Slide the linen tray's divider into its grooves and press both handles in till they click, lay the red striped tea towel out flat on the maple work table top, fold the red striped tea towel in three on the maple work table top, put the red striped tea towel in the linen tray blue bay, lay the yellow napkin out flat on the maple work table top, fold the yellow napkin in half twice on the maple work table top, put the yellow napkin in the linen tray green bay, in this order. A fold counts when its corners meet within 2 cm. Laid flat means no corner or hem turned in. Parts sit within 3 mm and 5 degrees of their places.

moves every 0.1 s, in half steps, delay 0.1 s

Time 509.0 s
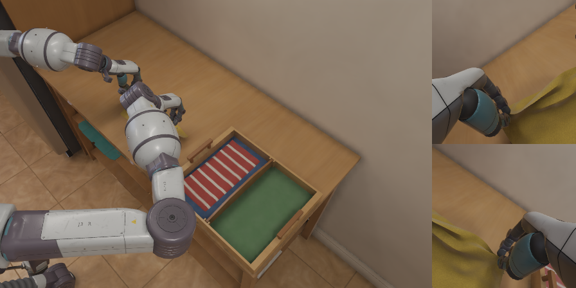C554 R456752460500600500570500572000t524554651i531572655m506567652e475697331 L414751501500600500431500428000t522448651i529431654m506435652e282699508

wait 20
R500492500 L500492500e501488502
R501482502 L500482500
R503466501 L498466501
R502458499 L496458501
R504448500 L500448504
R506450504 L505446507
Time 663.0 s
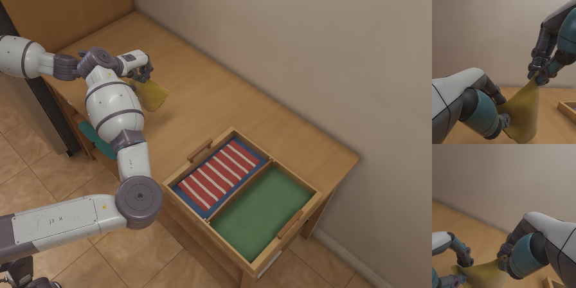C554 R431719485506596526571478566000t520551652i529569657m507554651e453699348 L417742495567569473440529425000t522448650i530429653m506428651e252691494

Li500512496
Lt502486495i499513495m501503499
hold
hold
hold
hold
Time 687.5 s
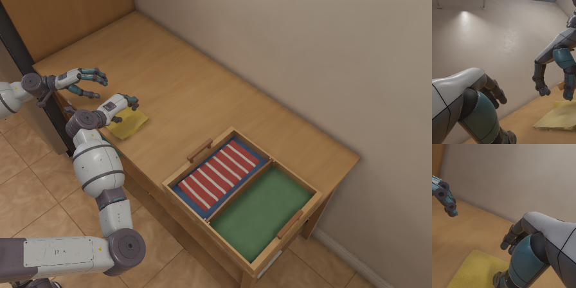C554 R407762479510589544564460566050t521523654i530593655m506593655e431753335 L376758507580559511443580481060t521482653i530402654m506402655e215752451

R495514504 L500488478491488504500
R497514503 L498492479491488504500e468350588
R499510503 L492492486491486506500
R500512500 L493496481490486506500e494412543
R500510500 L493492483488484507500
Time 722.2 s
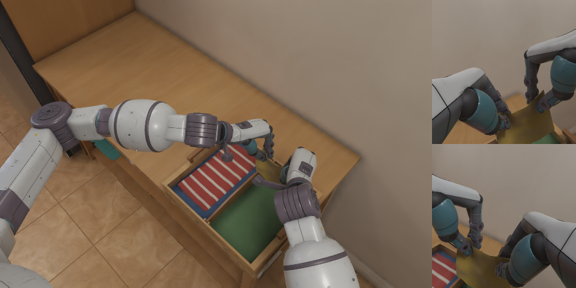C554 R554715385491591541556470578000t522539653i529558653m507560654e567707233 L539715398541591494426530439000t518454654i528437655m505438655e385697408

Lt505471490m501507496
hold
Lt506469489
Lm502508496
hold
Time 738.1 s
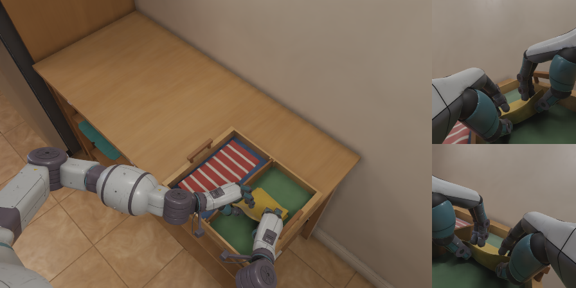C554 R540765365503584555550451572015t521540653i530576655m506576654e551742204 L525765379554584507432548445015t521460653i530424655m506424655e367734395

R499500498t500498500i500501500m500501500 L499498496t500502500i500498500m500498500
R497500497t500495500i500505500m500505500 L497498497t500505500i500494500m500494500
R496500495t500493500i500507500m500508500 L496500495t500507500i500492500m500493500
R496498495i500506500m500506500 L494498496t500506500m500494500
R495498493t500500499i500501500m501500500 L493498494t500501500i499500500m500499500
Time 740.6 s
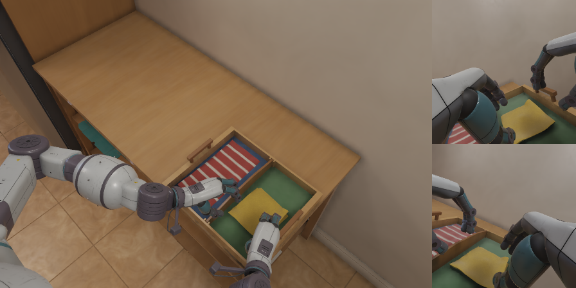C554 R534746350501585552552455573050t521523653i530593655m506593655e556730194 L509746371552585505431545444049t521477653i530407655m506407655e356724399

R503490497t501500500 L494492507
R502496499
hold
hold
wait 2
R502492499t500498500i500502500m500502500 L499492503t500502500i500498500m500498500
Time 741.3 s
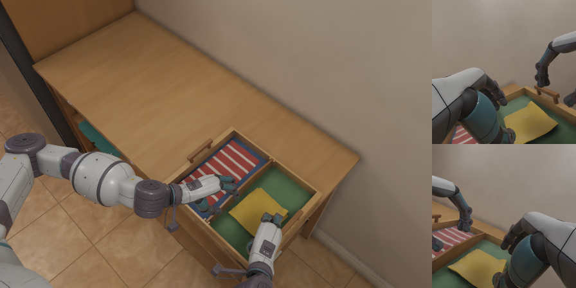C554 R534744349501585553551454573050t521523653i530593655m506593655e557728192 L508744372552585505431546444050t521477653i530407655m506407655e355722399

R506482498t500494500i500505500m500505500 L496480506t500505500i500495500m500495500
R509468496t500491500i500509500m500509500 L494464511t500509500i500491500m500491500
R510458494499502498500t500499500i500501500m500501500 L491454514t500501500i500499500m500499500e492466512
R512452491499502496500t500499500i500501500m500501500 L484448519505500502500t500502500i500499500m500499500
R514450488499502492500t500497500i500503500m500503500e515466500 L477448524510498503500t500503500i500497500m500497500
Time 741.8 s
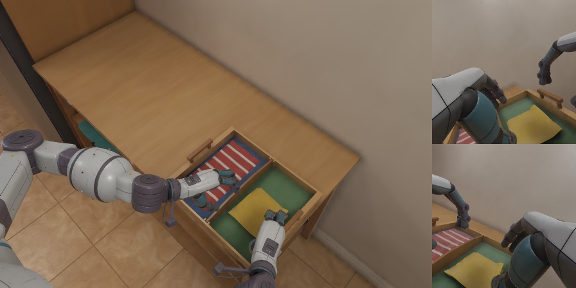C554 R536738348501585553551454573063t521516653i530600655m506600655e558725191 L507738374552585505431546444063t521483653i530400655m506400655e354718400

R517452484497504486500t500492500i500508500m500508500 L473450528514496503500t500508500i500492500m500492500
R519452482495506483500t500489500i500511500m500510500 L470454533517496504500t500510500i500489500m500490500
R519450482494506481500t500488500i500511500m500511500 L470456533519496505500t500511500i500489500m500489500e478460504
R521450483496508478500t500488500i500511500m500511500 L468458534519494505500t500512500i500489500m500489500
R522454485496508480500t500490500i500509500m500510500 L471458531519494505500t500510500i500491500m500490500
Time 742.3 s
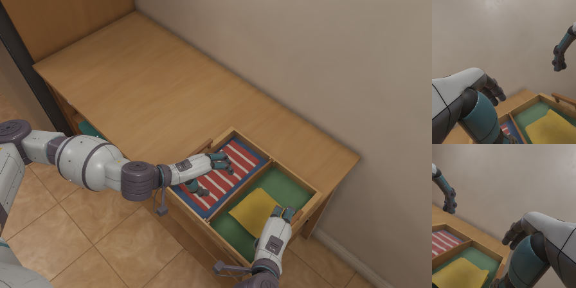C554 R541726344513586550548450572081t521507653i530609655m506609655e562718191 L501726382549585517431550448080t521492653i530391655m505391655e349709402

R519462484495506483500t500494500m500506500 L474462526517496506500
R516468487496504484500 L480470521513496506500
R510478492497504488500 L486480514508498503500
L494490507
R503496501 L499496503502500499500
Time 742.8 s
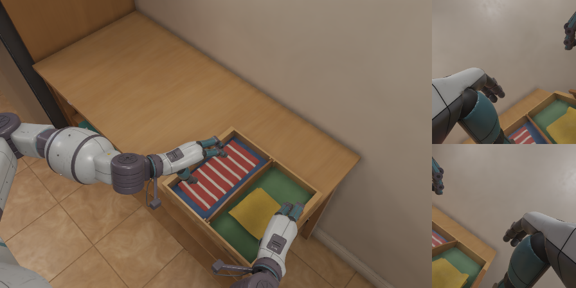C554 R546717340528584547544446571100t521497653i530618655m506618655e563713192 L494717389545584530431554452100t521502653i530382655m505382655e345703403

hold
hold
hold
hold
hold
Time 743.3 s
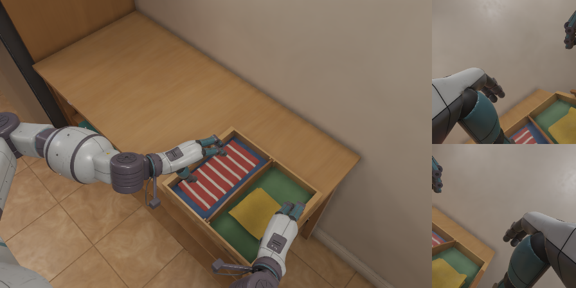C554 R546716340529584546544446571100t521497653i530618655m506618655e563713192 L494717389545584531431555453100t521502653i530382655m505382655e344703403

hold
hold
hold
hold
hold
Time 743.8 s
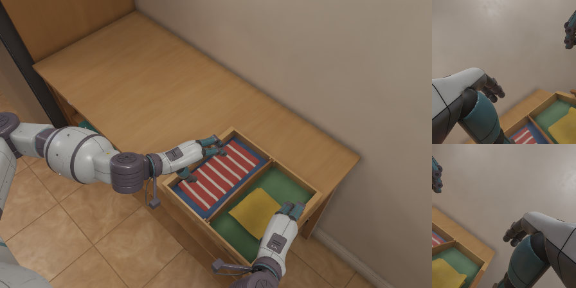C554 R546716340529584546544446571100t521497653i530618655m506618655e563713192 L494717389545584531431555453100t521502653i530382655m505382655e344703403

done
